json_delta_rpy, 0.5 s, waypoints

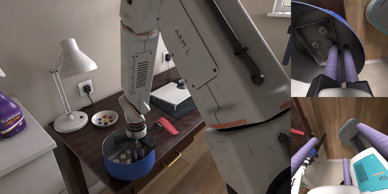R 432 -51 378, 0 0 -100, 0 -100 0, 116. L 444 449 36, 1 1 -100, -71 -71 -2, 19. Camera -68 402 585, 88 1 -48, -1 -100 -4

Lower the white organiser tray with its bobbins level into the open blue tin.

{"right": {"position": {"x": -0.8, "y": -0.8, "z": 0.2}, "rotation": {"roll": 0.1, "pitch": -0.1, "yaw": 0.0}}, "left": {"position": {"x": -0.3, "y": -1.3, "z": 110.2}, "rotation": {"roll": -0.1, "pitch": 0.3, "yaw": 0.0}, "grip": 0.50}}
